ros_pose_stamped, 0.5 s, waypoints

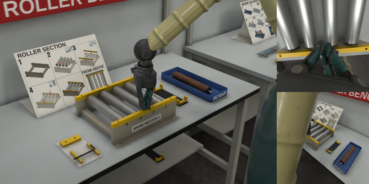R 642 44 115, 0 1 -100, -56 -83 -1, 8. Camera -59 959 783, 55 -69 -47, -78 -62 -1
pose: {position: {x: 0.6416, y: 0.0443, z: 0.1153}, orientation: {x: -0.956, y: 0.294, z: 0.000, w: 0.003}}
gripper: {position: 0.0083}

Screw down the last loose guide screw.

pose: {position: {x: 0.6288, y: 0.0395, z: 0.1151}, orientation: {x: -0.677, y: 0.736, z: 0.000, w: 0.000}}
gripper: {position: 0.0002}
